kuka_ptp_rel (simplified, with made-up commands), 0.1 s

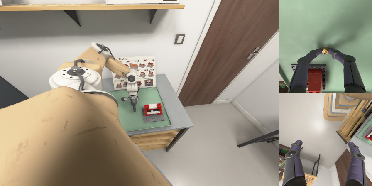R joints 149 27 -103 114 -83 54 84, 282 -200 456, 0 0 -100, 0 100 0, 126, tips 0 -74 146, 0 74 147. L joints 77 73 -118 105 -51 -14 6, 254 461 23, 0 0 -100, 39 92 0, 14, tips 0 15 146, 0 -15 147. Torso joints 601. Base. Head 58 46. Camera 59 70 652, 37 59 -72, 84 -54 0

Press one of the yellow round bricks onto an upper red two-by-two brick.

L: GRIP(0.0)
L: SET_thumb({thumb_x 0.0, thumb_y 1.2, thumb_z -0.8})
L: SET_index({index_x 0.0, index_y -0.4, index_z -1.5})
